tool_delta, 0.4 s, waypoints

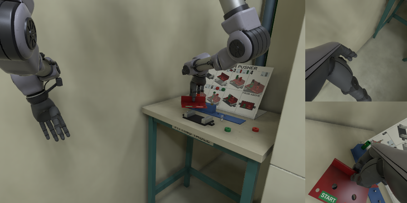R 222 293 982, -2 100 -8, 9 9 99, 0, tips 14 39 124, 21 52 126, 5 52 124, -12 43 56, -28 40 51. L -318 318 612, 47 79 -39, 25 -54 -80, 96, tips 15 12 123, 26 -105 124, 5 -106 125, -16 -106 122, -40 -102 103. Base. Camera 1253, 0 30 95, 100 -1 0

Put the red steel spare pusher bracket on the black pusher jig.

R458480500502505552500t508540476i498477487m500484490r500499500l500500500 L501499499 B500500500
